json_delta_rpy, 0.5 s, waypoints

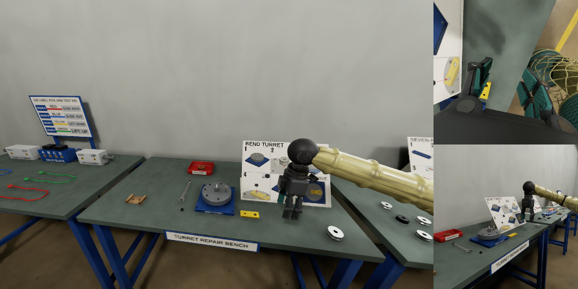R 451 -415 110, 2 1 -100, -89 45 -2, 62. Base. Camera 138 -30 532, 88 -29 -37, -32 -95 0

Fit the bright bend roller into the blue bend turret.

{"arm": {"position": {"x": -93.1, "y": -167.5, "z": -40.6}, "rotation": {"roll": -0.7, "pitch": 0.7, "yaw": 0.1}}, "base": {"forward": 0.1, "left": 0.0, "turn_left": 0.0}}
